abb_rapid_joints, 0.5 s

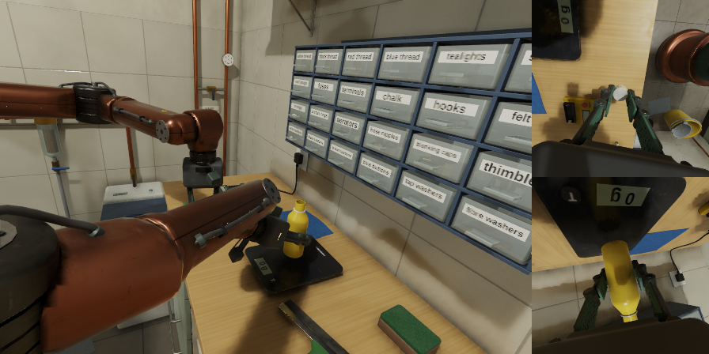R joints 80 40 -79 66 -133 27 -131, 859 -51 97, 80 32 -51, -37 93 0, 50. L joints 81 38 -70 87 85 -89 143, 656 90 79, 0 0 -100, -98 19 0, 28. Torso joints 405. Camera 522 -536 484, 41 83 -38, 91 -41 8
T_ROB_R: MoveAbsJ [79.6,39.8,-78.8,66.5,-133.1,26.9,-130.5], vmax, fine, tool0;
T_ROB_R: g_MoveTo 49.7;
T_ROB_L: MoveAbsJ [80.8,38.2,-69.7,87.1,85.1,-89.5,143.2], vmax, fine, tool0;
T_ROB_L: g_MoveTo 27.9;
Set_torso [405.1];

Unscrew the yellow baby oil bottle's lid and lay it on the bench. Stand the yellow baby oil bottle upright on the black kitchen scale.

T_ROB_R: MoveAbsJ [79.5,35.8,-80.4,58.3,-130.0,23.1,-133.7], vmax, fine, tool0;
T_ROB_R: g_MoveTo 40.7;
T_ROB_L: MoveAbsJ [78.2,37.4,-72.3,86.6,82.5,-85.7,143.2], vmax, fine, tool0;
T_ROB_L: g_MoveTo 0.0;
Set_torso [404.3];
